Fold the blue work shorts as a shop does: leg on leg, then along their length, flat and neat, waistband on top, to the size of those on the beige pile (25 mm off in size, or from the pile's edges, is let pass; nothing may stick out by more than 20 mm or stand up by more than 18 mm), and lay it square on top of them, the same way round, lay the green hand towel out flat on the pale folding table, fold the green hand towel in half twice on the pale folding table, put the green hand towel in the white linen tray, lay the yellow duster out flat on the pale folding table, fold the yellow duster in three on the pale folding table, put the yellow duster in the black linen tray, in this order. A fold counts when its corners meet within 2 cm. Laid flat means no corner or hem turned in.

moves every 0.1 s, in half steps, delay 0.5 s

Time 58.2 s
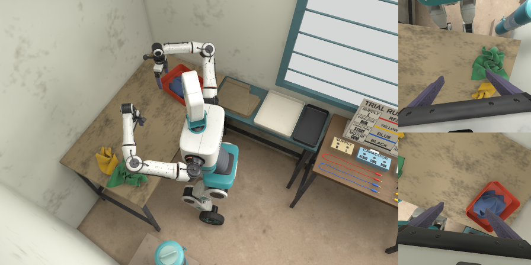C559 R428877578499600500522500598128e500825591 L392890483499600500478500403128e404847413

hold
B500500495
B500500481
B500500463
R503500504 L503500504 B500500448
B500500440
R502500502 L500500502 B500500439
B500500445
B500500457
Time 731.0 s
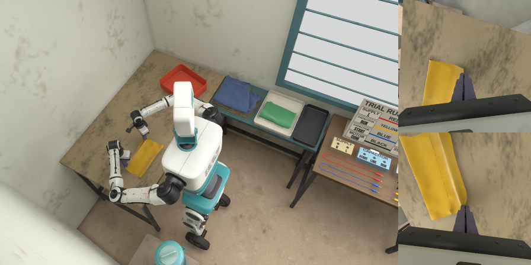C559 R392940505499600500434500575002e460868537 L366940455500600502401500514002e382876381

R527494490500468500500 L524494486500532500500
R527500490501468504500 L524498486502532502500
R527502490501468508500 L524502486507532503500
R527504488499468510500 L522504487509532505500
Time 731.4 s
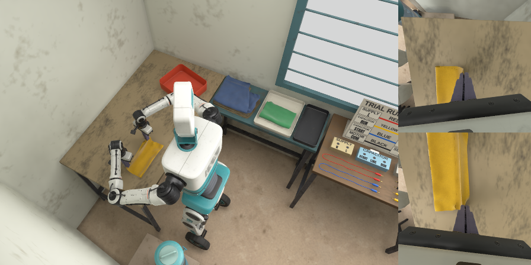C559 R397937502500600499418500557002e463865540 L370936453500600502407499537002e381875378

R525506488498468512500 L522506485511532506500
R525508490498468512500 L520508487511532506500
R525508488500470512500 L521508489511530504500
R521508489500472512500 L519508489511528506500
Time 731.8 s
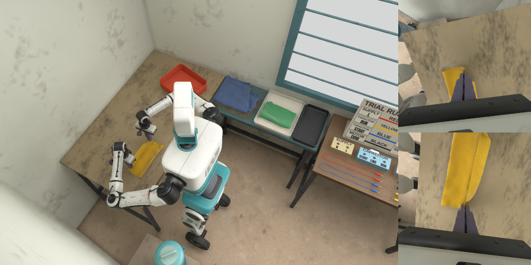C559 R402936499497600499407497536002e467865543 L376935450500600504419497558002e381875372

R515506492500474514500 L515508490511524508500
R515508494502476514500 L515508492509524509500
R515508494502478514500 L513506494510524511500
R513508492500478514500 L511508494512524510500
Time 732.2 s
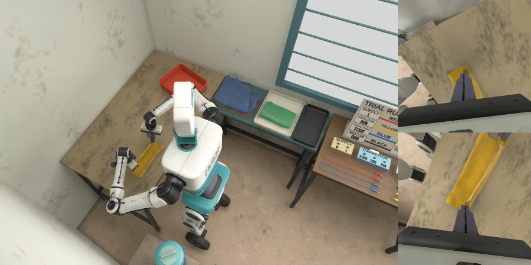C559 R408937497488599496401489512002e475866547 L381937447497599512436489576002e382876364

R513510492500476514500 L511510494511522508500
R513510492502476516500 L509510495511522508500
R511510494502478514500 L509510495511522508500
R506506497499486508500 L506506497507514505500
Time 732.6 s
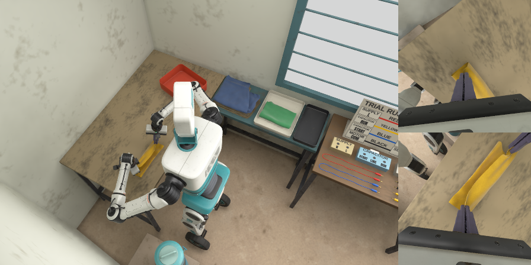C559 R412939495479598494403478493002e482866550 L384938445494598521452479585002e383876356

hold
L500500500
R500500500 L500500500500500500500
hold
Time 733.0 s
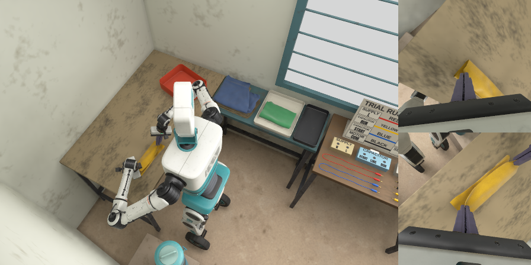C559 R414941493469595491408468476002e489867552 L386940444492595531469468590002e386876348

R502502500500502502500 L500500500502502502500
R504504499499504506500 L500504502506502501500
R508508501499504508500 L502506502508504501500
R510510501499504508500 L503504504509504503500
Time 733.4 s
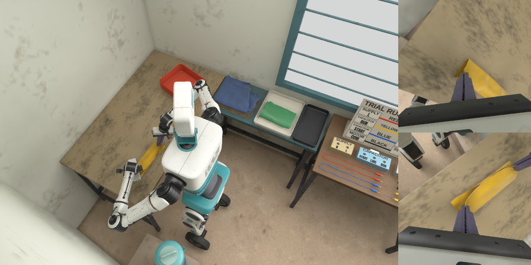C559 R415941493468594489410466472002e490867552 L387941444492594533473466590002e386876347

R510508499497504509500 L503504504509504503500
R510508499497504509500 L500506502509504503500
R510508499497504509500 L500506502510506502500
R510508501497504509500 L501506504510506502500
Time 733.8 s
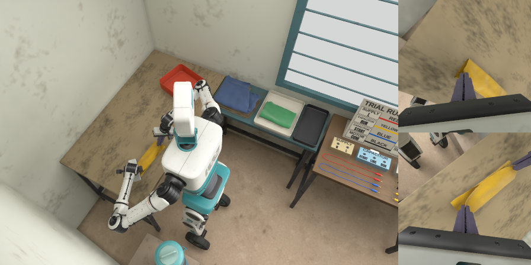C559 R416942493464593489411462474002e493868552 L387941444492593536475463589002e387876345

R508506501497504509500 L502506502509504503500
hold
hold
hold
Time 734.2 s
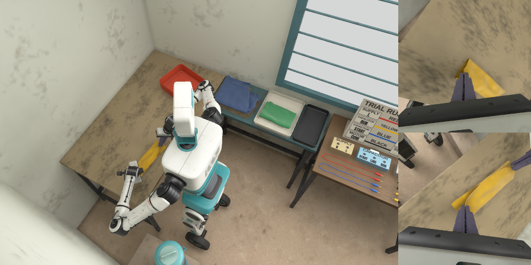C559 R418944493458590489413456478002e498869553 L387942445491590543479456587002e389877341

hold
R500500500
R500500500500500500515 L498500500500500500515
R500500500500500500514 L498500502500500500514
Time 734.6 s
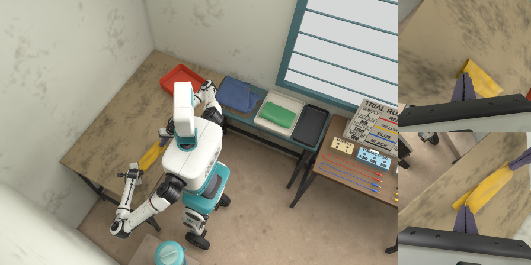C559 R419945493454588488414453480002e502869553 L387943445491588546481453586002e390877339

L500500502
hold
hold
hold
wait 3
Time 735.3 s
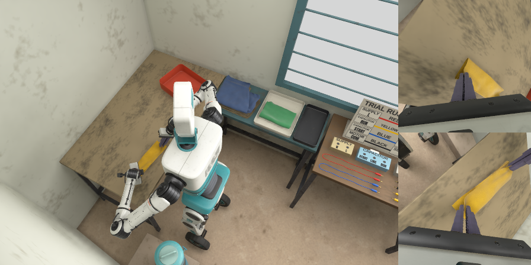C559 R419945493454588488414453480016e501869553 L387943445491588546481453586002e390877340

hold
R502494500 L500494498
R504488501 L501488494
R506486501 L501486494
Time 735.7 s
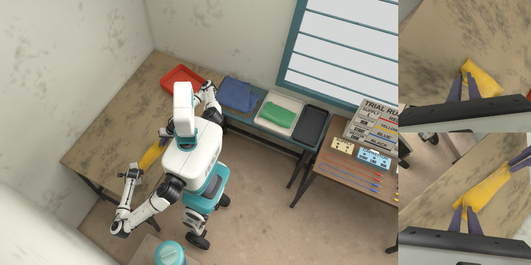C559 R419945493454588488414453480016e502869553 L387943445491588546481453586016e390877340

R506488501500500500504 L501486494500500500504
R506486501 L501486494
R509486503500500500503 L503486493500500500503
R510486502 L503486491
R510486502 L501486490
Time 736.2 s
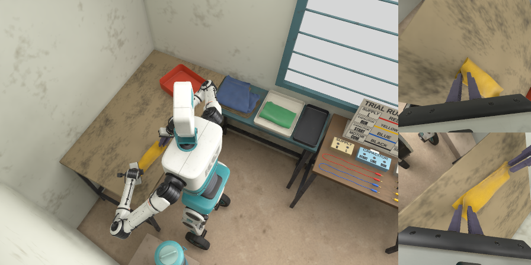C559 R419943493454588488414453480016e502868553 L388942444491588546481453586016e390876338

R507486503 L501486492
R504486501500502498506 L501486496498500498506
R504486499501506492500e478492501 L499488496491494497500
R504488501504512483511 L499488496485486496511e479494534
